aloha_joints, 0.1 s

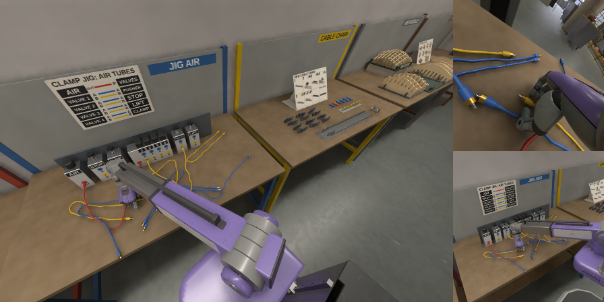R joints -17 78 245 17 -104 -139, 640 212 -1, 8 -11 -99, -92 38 -12, 11, tips 17 26 104, 17 69 105, 6 36 87, -9 32 78, -18 32 70. Torso joints 708. Base. Camera 16 120 838, 51 -45 -73, -66 -75 0
[-0.290, 1.366, 0.245, 0.289, -1.810, -2.423, 0.12, 0.017, 0.026, 0.104, 0.017, 0.069, 0.105, 0.006, 0.036, 0.087, -0.009, 0.032, 0.078, -0.018, 0.032, 0.070, 0.708, 0.000, 0.000, 0.000]

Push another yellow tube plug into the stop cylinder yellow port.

[-0.289, 1.361, 0.245, 0.287, -1.805, -2.426, 0.09, 0.017, 0.030, 0.104, 0.017, 0.066, 0.105, 0.006, 0.036, 0.086, -0.009, 0.032, 0.078, -0.018, 0.033, 0.071, 0.708, 0.000, 0.000, 0.000]
